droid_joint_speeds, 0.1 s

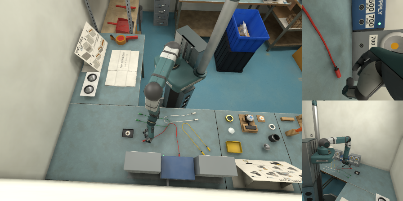R joints -38 79 114 -66 -54, 437 268 50, 63 -13 -76, 20 98 0, 11, tips 18 28 106, 17 66 108, 6 43 74. Torso joints 859. Base. Camera 563 559 1267, -25 -40 -88, -85 52 1

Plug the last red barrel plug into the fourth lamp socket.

[0.02, 0.26, -0.32, 0.06, -0.01, 0.88, 0.000, 0.000, 0.000, 0.000, 0.000, 0.000, 0.000, 0.000, 0.000, 0.000, 0.000, 0.000, 0.00]
